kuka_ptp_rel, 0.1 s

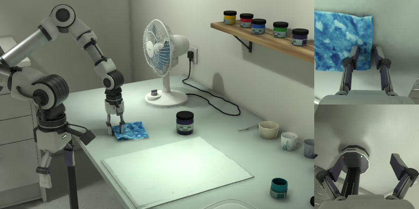R joints 133 0 56 0 -77 0, 679 -248 239, 0 -1 -100, 0 -100 1, 96. L joints 140 39 104 -50 -40 -41, 499 461 19, 0 0 -100, -82 -57 0, 34. Torso joints 513. Camera 1234 -1062 806, -32 87 -37, 94 33 -2

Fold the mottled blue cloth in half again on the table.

L: PTP_REL {A1 -0.13, A2 -0.12, A3 -0.08, A4 0.23, A5 0.06, A6 -0.14}
